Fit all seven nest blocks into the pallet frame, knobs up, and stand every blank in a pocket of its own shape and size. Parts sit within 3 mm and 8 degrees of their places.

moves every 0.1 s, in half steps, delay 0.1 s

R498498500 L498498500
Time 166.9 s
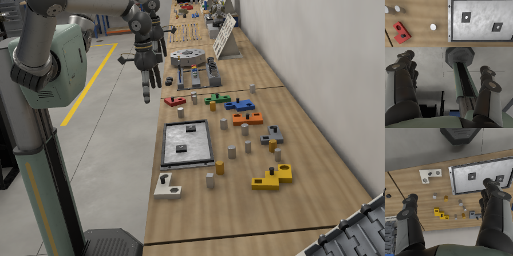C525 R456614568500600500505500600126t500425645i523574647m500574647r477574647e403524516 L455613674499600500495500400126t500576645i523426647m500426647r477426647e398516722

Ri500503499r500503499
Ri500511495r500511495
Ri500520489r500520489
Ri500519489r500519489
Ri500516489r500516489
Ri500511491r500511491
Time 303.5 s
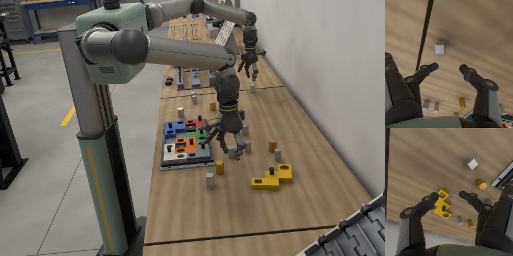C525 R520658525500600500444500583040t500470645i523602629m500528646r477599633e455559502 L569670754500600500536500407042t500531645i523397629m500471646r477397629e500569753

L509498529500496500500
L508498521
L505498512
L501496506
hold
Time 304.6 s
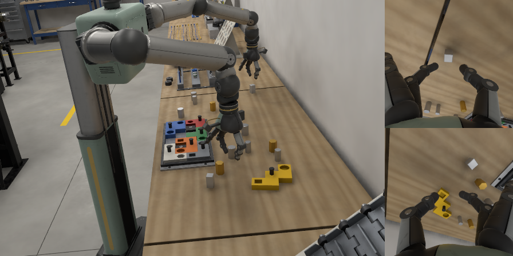C525 R520658526500600500444500583040t500470645i523602629m500528646r477599633e455559502 L572670759499600500538500408042t500531645i523397629m500471646r477397629e503570750

L495498494
hold
hold
hold
R504500502t500502500m500498500
R510504505t500505499i500499501m500493499r500503497
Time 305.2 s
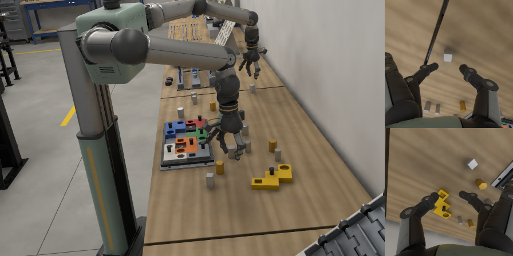C525 R521658526500600500444500583040t500471645i523602629m500528646r477599633e455559502 L571670759499600500538500408042t500531645i523397629m500471646r477397629e503570750

R523506510t500501500i500500499m500500501r500504496
R533510513t500502500i500499500m500497500
R546512516500498500500t500499501i500501499m500501501r500502498
R552514519 L496498498
R556516521
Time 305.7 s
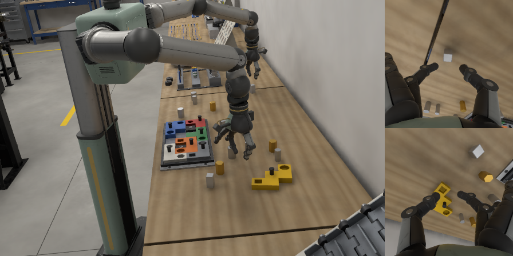C525 R532661530499600501444499583035t500472645i523603629m500525647r477597634e466561509 L571670759499600500538500408042t500531645i523397629m500471646r477397629e503570750

R558520521r500502498
R560524521
R560526523r500504497
R556526523500498498500
R548532520r500505496
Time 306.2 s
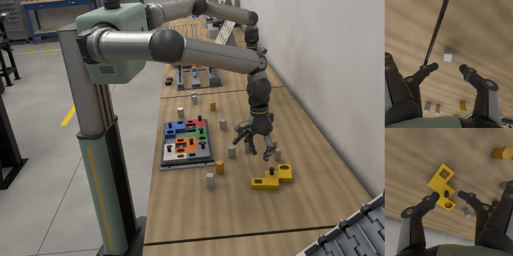C525 R548668536499600501443499582036t500472645i523603629m500526647r477598634e481567523 L571671759499600500538500408042t500531645i523397629m500471646r477397629e502570751

R535542515r500504496
R527548512r500504497
R516548505
R506542499498498498500
R500528498
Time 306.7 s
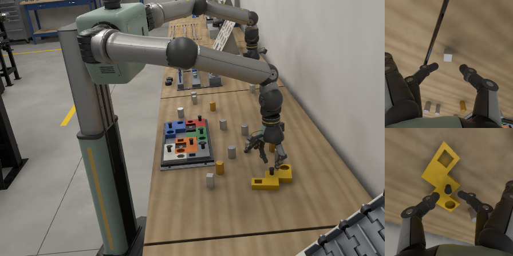C525 R556681539500600500443500582036t500472645i523603629m500526647r477602630e487576533 L571671759499600500538500408042t500531645i523397629m500471646r477397629e502570751

R496514498
R496506498
hold
hold
hold
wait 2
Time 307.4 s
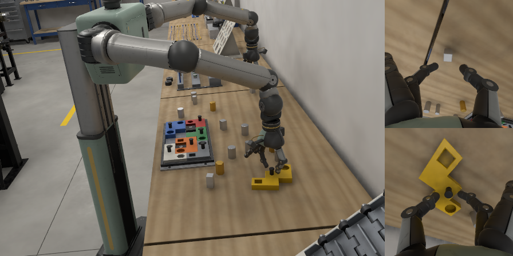C525 R556683539500600500442500582036t500472645i523603629m500526647r477603629e488577533 L571671759499600500538500408042t500531645i523397629m500471646r477397629e502570751

R496498496
R495498494
R496498496
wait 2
R496504500
R494510503502500502500
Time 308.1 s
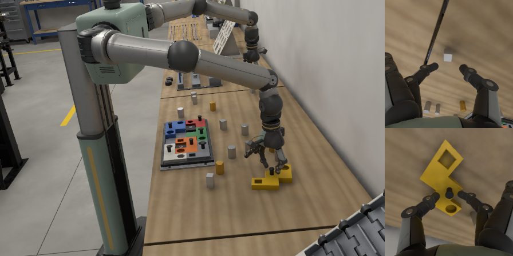C525 R555683538500600500442500582036t500472645i523603629m500526647r477603629e488577533 L571670759499600500538500408042t500531645i523397629m500471646r477397629e502570751

R494512501
R494512499
R494510501
R496506498
R496502498
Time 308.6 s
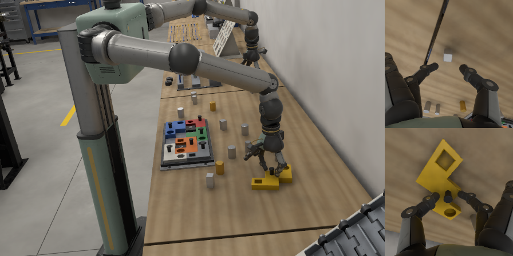C525 R555686539499600501442499582036t500472645i523603629m500526647r477603629e488580534 L571670759499600500538500408042t500531645i523397629m500471646r477397629e502570751

hold
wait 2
R498498500
hold
R498498500
hold
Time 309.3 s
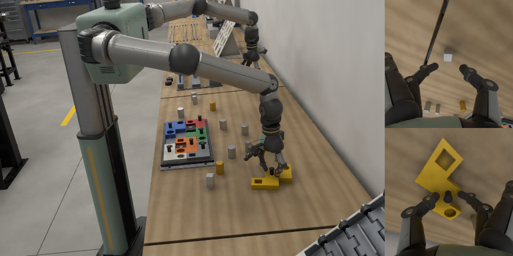C525 R555686539499600501442499582036t500472645i523603629m500526647r477603629e488580534 L571670759499600500538500408042t500531645i523397629m500471646r477397629e502570751

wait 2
Rt500504500m500496500
Rt500505500m500494500
Rt500505500
Rt500505500m500494500
Rt500505500m500494500
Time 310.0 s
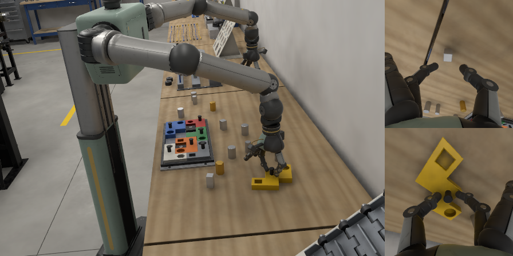C525 R555686539499600501442499582025t500477645i523603629m500520647r477603629e488580534 L571670759499600500538500408042t500531645i523397629m500471646r477397629e502570751

Rt500505500m500494500
Rt500505500m500494500
Rt500505500m500494500
Rt500505500m500494500
Rt500504498m500493497
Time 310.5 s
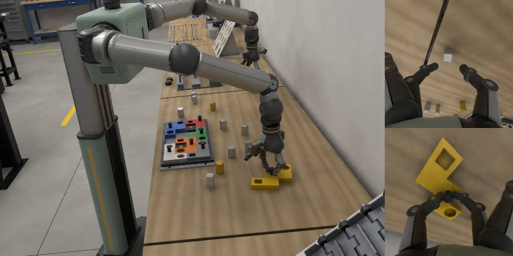C525 R555686539499600500442499582012t500483645i523603629m500512648r477603629e488580534 L571670759499600500538500408042t500531645i523397629m500471646r477397629e502570751

Rt500514494i500495504m500479489r500495504
Rt500522489i500494505m500467479r500494505
Rt500525487i500494505m500464476r500494505
Rt500525487i500494505r500494505
Ri500494505r500494505
Ri500493505r500493505
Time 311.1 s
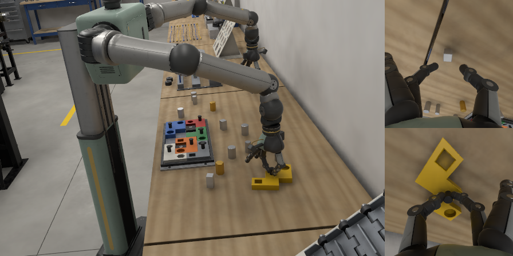C525 R555687539499600501442499582008t500485644i523595635m500510646r477595635e488580535 L571671759499600500538500408042t500531645i523397629m500471646r477397629e502570751

Ri500493504m500464477r500493504
Ri500494504
Ri500493504r500495503
R496494498i500493504r500493504
R496488498i500496502
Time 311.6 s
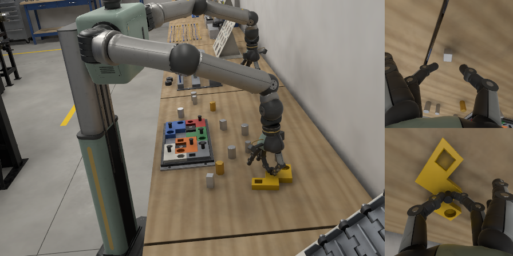C525 R555687539499600501442499582008t500485644i523585642m500510646r477586641e488580534 L571670759499600500538500408042t500531645i523397629m500471646r477397629e502570751

R496478498i500497501
R496472498
R494466499500494498500i500497501r500498501
R496464498500488498500
R496464496500484500500
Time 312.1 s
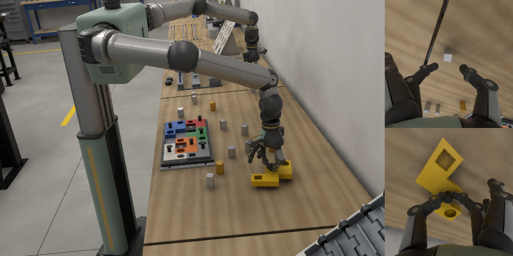C525 R555680539500600500440500580008t500485644i523580644m500510646r477580644e487575532 L571671759499600500538500408042t500531645i523397629m500471646r477397629e502570751

R494466499500482500500
R496464498500480500500
R498464498500478500500e505472508
R498466500500478500500
R498470500500480500500
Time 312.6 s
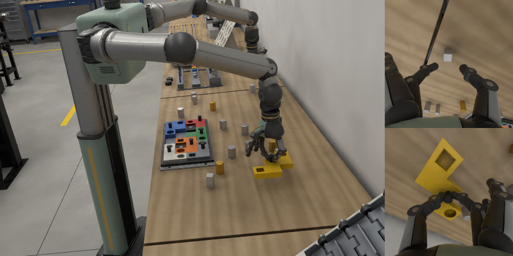C525 R555672539500600500426500567008t500485644i523579644m500510646r477580645e486568531 L571670759499600500538500408042t500531645i523397629m500471646r477397629e502570751

R496478498500482500500
R496486498498484500500
hold
hold
R498496498
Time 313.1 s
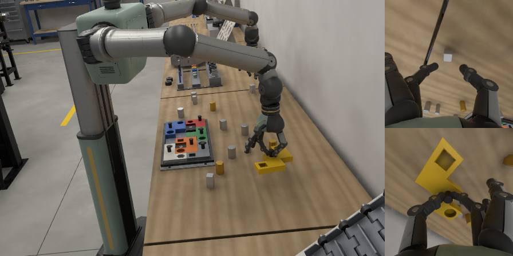C525 R555668539499600500418499557008t500485644i523579644m500510646r477580645e486565531 L571671759499600500538500408042t500531645i523397629m500471646r477397629e502570751

hold
R496496498502498498500
R494496501502496498500
R494496503500494500500
R493496507500488500500
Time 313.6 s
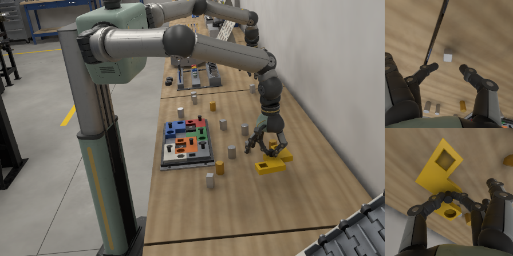C525 R555668539500600500417500556008t500485644i523579644m500510646r477580645e486565531 L571670759499600500538500408042t500531645i523397629m500471646r477397629e502570751

R489498509500482500500
R485498509500476500500
R483496512500470498500e498504498
R479496516500466498500e495504494 Le507498491
R478498520500464500500
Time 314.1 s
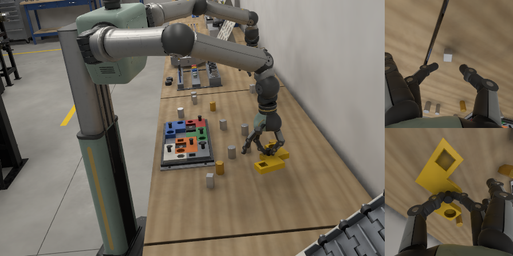C525 R552669542500600500407500536008t500485644i523579644m500510646r477580645e484564528 L571671759499600500538500408042t500531645i523397629m500471646r477397629e502570751

R476496522500464500500
R472498525500464500500
R470496529500464500500
R469496531500462500500
R465494535500462500500
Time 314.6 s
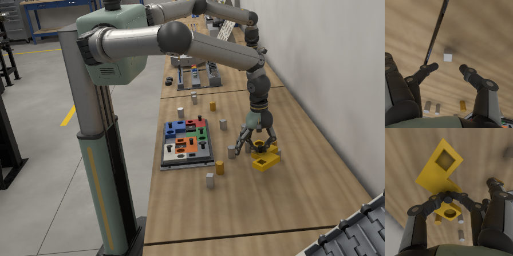C525 R545668549499600499400499502008t500485644i523579644m500510646r477580645e482561527 L571671759499600500538500408042t500531645i523397629m500471646r477397629e502569750

R463494539500464500500
R464494541500464500500
R464496541500464500500
R461496540500464500500
R458494542502462500500
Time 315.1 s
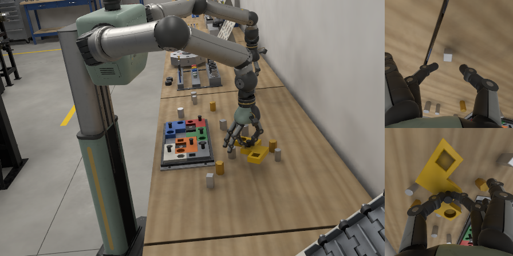C525 R536668561500600499405499468008t500485644i523579644m500510646r477580645e481557526 L571671759499600500538500408042t500531645i523397629m500471646r477397629e502569750

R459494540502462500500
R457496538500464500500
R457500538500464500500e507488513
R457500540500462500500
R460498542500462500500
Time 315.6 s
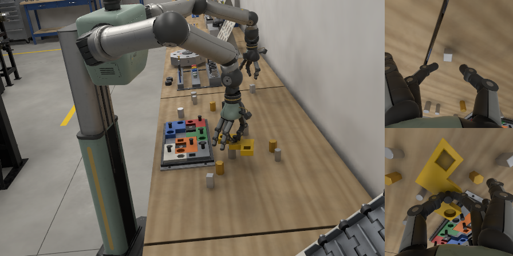C525 R525668572500600499422499437008t500485644i523579644m500510646r477580645e482554528 L571670759499600500538500408042t500531645i523397629m500471646r477397629e502569750

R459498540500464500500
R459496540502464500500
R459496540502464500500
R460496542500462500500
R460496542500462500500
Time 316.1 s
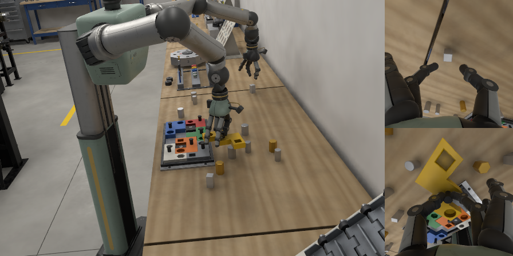C525 R514668583500600499449499414007t500485644i523579644m500510646r477580645e484552532 L571670759499600500538500408042t500531645i523397629m500471646r477397629e502569750

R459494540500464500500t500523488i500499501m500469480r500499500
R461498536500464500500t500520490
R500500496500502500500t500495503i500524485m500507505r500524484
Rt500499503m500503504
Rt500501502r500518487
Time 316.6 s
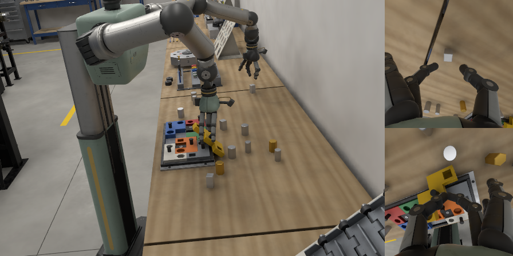C525 R510667589501600498464499407000t500488644i523591638m500504645r477592638e485551534 L571671759499600499538500408042t500531645i523397629m500471646r477397629e502569750

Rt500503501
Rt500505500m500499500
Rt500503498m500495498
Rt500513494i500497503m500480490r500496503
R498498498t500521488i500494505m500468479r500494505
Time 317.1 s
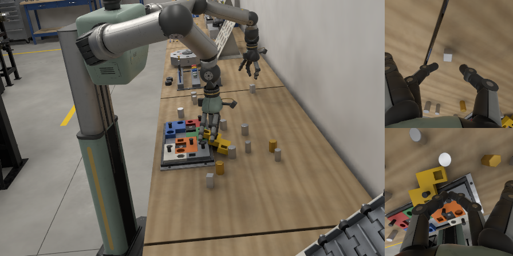C525 R510667589501600498464499407000t500491645i523602630m500505646r477602629e485551534 L571671759499600500538500408042t500531645i523397629m500471646r477397629e502569750

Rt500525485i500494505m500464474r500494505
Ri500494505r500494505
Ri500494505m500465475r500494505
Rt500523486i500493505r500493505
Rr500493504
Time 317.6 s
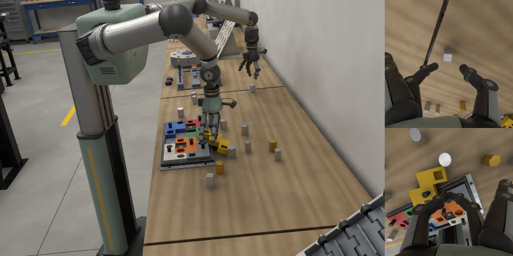C525 R510667588501600498464499407000t500492644i523593637m500503646r477593637e485551534 L571670759499600500538500408042t500531645i523397629m500471646r477397629e502569750

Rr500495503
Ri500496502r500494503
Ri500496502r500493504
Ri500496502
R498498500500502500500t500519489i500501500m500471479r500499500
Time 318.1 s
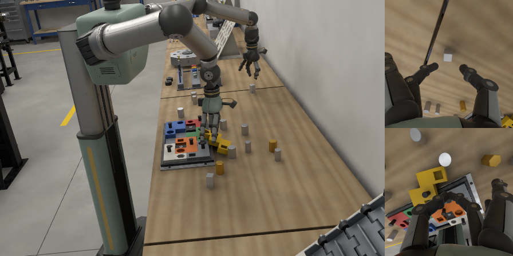C525 R510667588501600498464499407000t500492644i523585642m500503646r477582643e485551534 L571670759499600500538500408042t500531645i523397629m500471646r477397629e502569750

R498498504498508504500t500503496i500508495m500491492r500510494
R501500510497516506500t500486501i500515489m500514500r500515490
R504500518495520508500t500482501m500522501r500516489
R504500522495524512500i500509493r500512491
R506500526495524512500i500505496
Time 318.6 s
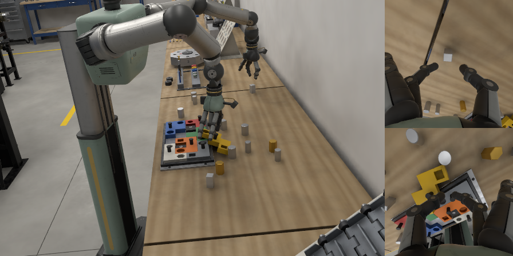C525 R511667592493600496450493414025t500478645i523600631m500521646r477599632e489553540 L571671759499600500538500408042t500531645i523397629m500471646r477397629e502569750

R506500528495524510500r500504497
R507500530495524512500
R507502532497522512500
R507504532499522512500
R507506530499524512500
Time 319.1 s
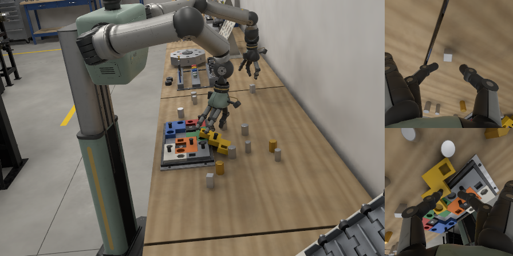C525 R513668601480598495434483427034t500474645i523603629m500525646r477603629e494557550 L571671759499600500538500408042t500531645i523397629m500471646r477397629e502569750

R506510528499524512500
R500518520499524512500
R495526512499522512500
R491528507501518510500
R490524501500510504500
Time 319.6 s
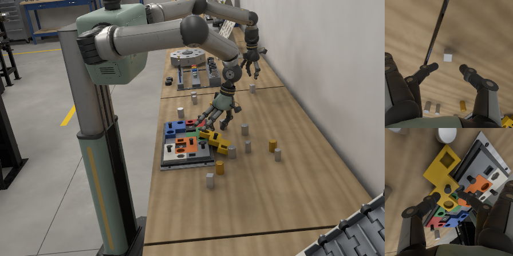C525 R513674606468595499423474442034t500474645i523603629m500525646r477603629e497565555 L571671759499600500538500408042t500531645i523397629m500471646r477397629e502569750

R492518499500506502500
R492510499
R494504501
hold
hold
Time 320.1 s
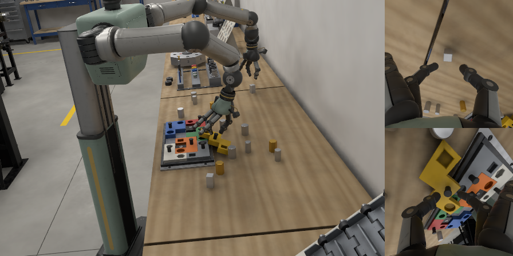C525 R512677606467595500421473444034t500474645i523603629m500525646r477603629e497568555 L571671759499600500538500408042t500531645i523397629m500471646r477397629e502569750

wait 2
R496504498
R494510499500500498500
R494514497
R494514497
R494514499
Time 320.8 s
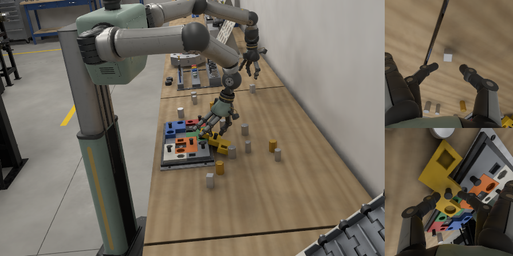C525 R511680606468595500421474444034t500474645i523603629m500525646r477603629e497570555 L571670759499600500538500408042t500531645i523397629m500471646r477397629e502569750

R496512500
R496506500
R496500498
hold
hold
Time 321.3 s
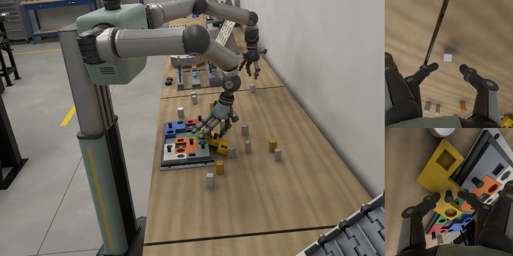C525 R511681606468595500421474444034t500474645i523603629m500525646r477603629e497571555 L571670759499600500538500408042t500531645i523397629m500471646r477397629e502569750

hold
R496498498
R494498499
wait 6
Rt500503500m500497500
Rt500505500m500496500
Rm500496500
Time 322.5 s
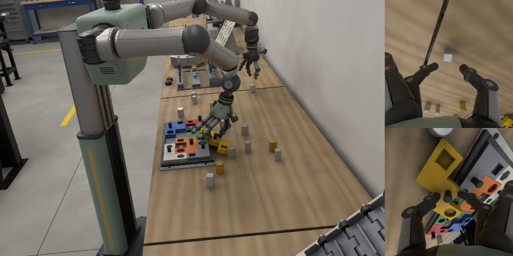C525 R511681606468595500421474444032t500475645i523603629m500524646r477603629e497571555 L571671759499600500538500408042t500531645i523397629m500471646r477397629e502569750

Rt500505500m500496500
Rt500505500m500496500
Rt500505500m500496500
Rt500505500m500496500
Rt500505500m500496500
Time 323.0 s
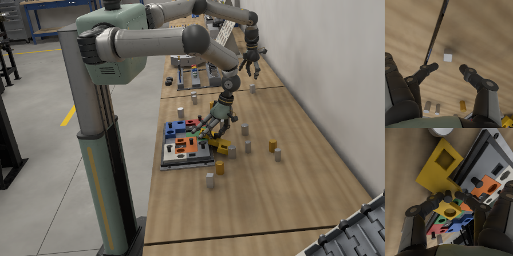C525 R511681606468595500421474444019t500482645i523603629m500518646r477603629e497571555 L571671759499600500538500408042t500531645i523397629m500471646r477397629e502569750

R496498498t500499500m500496500
R496498498m500496500
Rm500496500
Rm500496500
Rt500501500m500499500
Rt500510496i500498501m500487494r500498501
Rt500520491i500496504m500474485r500495504
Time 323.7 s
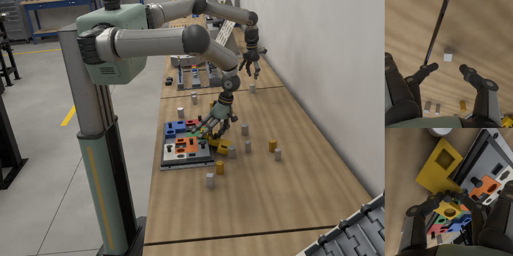C525 R510681606468595500421474444013t500482645i523603629m500512647r477603629e497571555 L571670759499600500538500408042t500531645i523397629m500471646r477397629e502569750

Rt500525487i500493506m500465477r500494505
Rt500524488i500493505m500466478r500494505
Ri500493505r500494505
Ri500494504m500466479r500493505
Ri500493504r500493504
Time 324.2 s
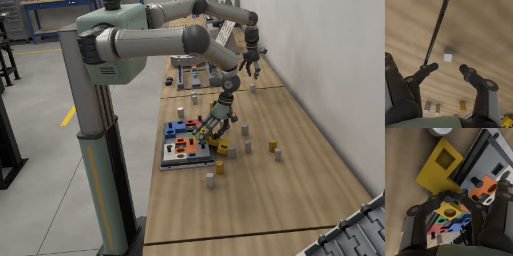C525 R510681606468595500421473444009t500484644i523592638m500510645r477594636e497571555 L571671759499600500538500408042t500531645i523397629m500471646r477397629e502569750

Ri500493504r500493504
Ri500493504r500493504
Ri500493503r500493504
Ri500495503r500493504
R500496498i500495502
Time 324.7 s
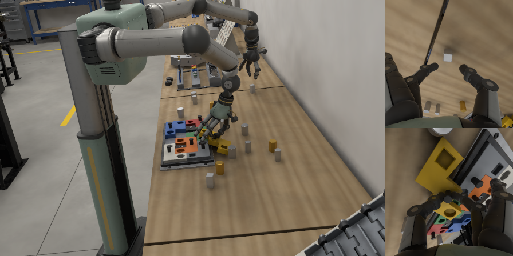C525 R510681606468595500421473444009t500484644i523581643m500510645r477583643e497571555 L571670759499600500538500408042t500531645i523397629m500471646r477397629e502569750

hold
hold
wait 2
R498496498
R498494498
R498492498
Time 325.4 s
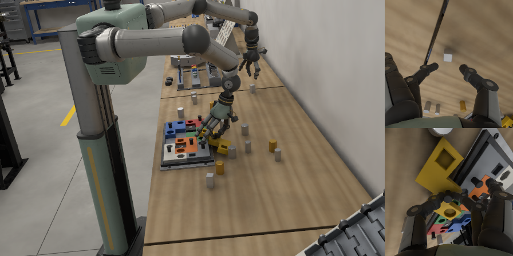C525 R511681606468595500421473444009t500484644i523578645m500510645r477579645e497571555 L571671759499600500538500408042t500531645i523397629m500471646r477397629e502569750

R496490498
R496490498
R496490498
R494488499e501488506
R494486499500500498500
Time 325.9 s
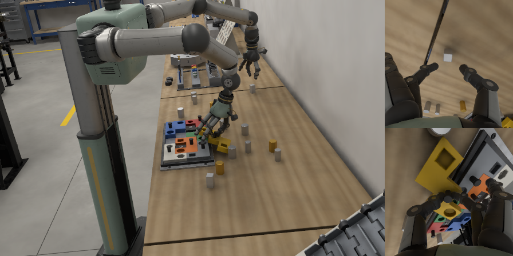C525 R510679606468595500421473444009t500484644i523578645m500510645r477579645e497569555 L571670759499600500538500408042t500531645i523397629m500471646r477397629e502569750

R494486499500500496500
R494486499501500494500
R492486499501500492500
R492486499499500490500
R492486499499500490500
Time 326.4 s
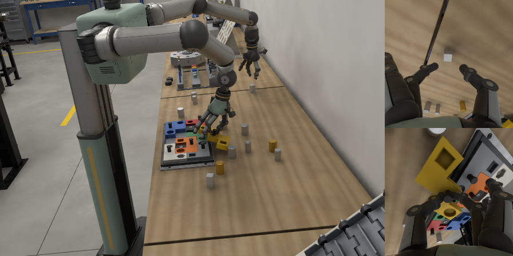C525 R509676606474597500420478444009t500484644i523578645m500510645r477579645e496566552 L571670759499600500538500408042t500531645i523397629m500471646r477397629e502569750

R492486499501500490500
R490486499501500488500
R490484499501500488500
R490486501501500488500
R490486501499500488500
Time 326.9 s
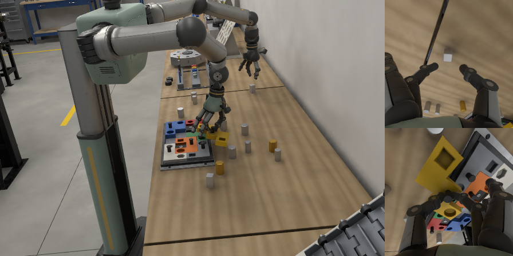C525 R508673606485599500418487444009t500484644i523578645m500510645r477579645e494563547 L571670759499600500538500408042t500531645i523397629m500471646r477397629e502569750

R488486499499500488500
R490488499501500488500
R492488499501500488500
R492488499501500490500
R492490499499498490500
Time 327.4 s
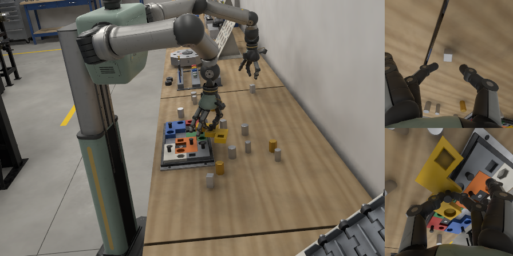C525 R506671606495600500417496444009t500484644i523578645m500510645r477579645e492560545 L571670759499600500538500408042t500531645i523397629m500471646r477397629e503569750

R494494499499500492500
R494496499499500494500
R494496499
R494496499500500498500
R496496498502500498500
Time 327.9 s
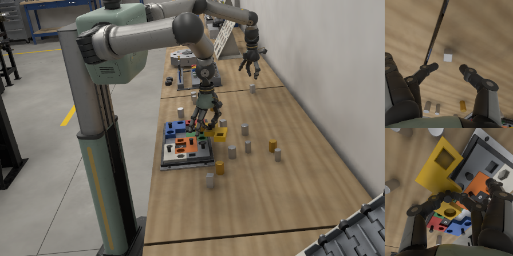C525 R505670606500600499417499444009t500484644i523578645m500510645r477579645e492560545 L571671759499600500538500408042t500531645i523397629m500471646r477397629e503569750

hold
R498496498
hold
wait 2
R496496498500498498500
R496496498500496498500
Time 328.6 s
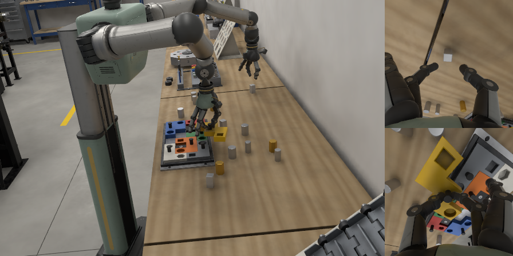C525 R505670606501600500417500444009t500484644i523578645m500510645r477579645e492559544 L571671759499600500538500408042t500531645i523397629m500471646r477397629e503569750

R496496500500494500500
R494496501500492500500
R494496501500490500500
R494498501500488500500
R494498503500488500500
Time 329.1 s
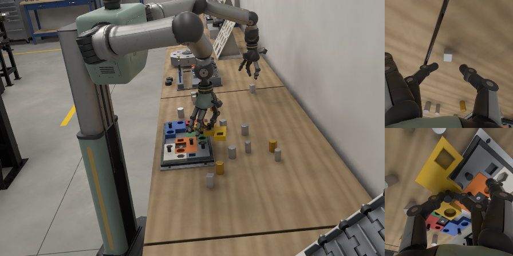C525 R504670607500600500422500437009t500484644i523578645m500510645r477579645e492559545 L571671759499600500538500408042t500531645i523397629m500471646r477397629e503569750

R492498503500488498500
R492496505500488498500
R492496505500488500500
R490496505500488500500
R490496503500488500500
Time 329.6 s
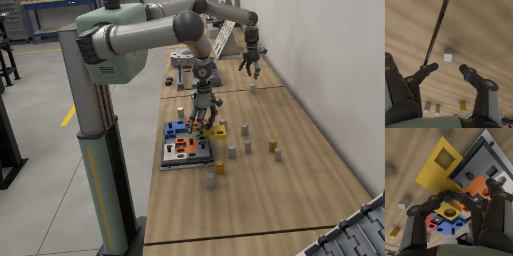C525 R503670608501600499430500429009t500484644i523578645m500510645r477579645e493559546 L571671759499600500538500408042t500531645i523397629m500471646r477397629e503569750

R490496503502488500500
R488498503502488500500
R488498505500488500500
R488498505500488500500
R488498505500488498500
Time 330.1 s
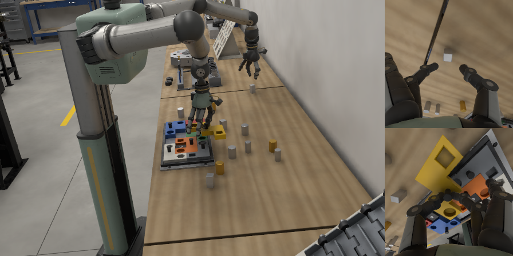C525 R500670610500600500439500421008t500485644i523578645m500510645r477579645e493558547 L571670759499600500538500408042t500531645i523397629m500471646r477397629e503569750

R488498505500486498500
R488498505500486500500e503494512
R490498503500488500500e501494510
R490498503500488500500e501498506
R488498503500488500500e503500506
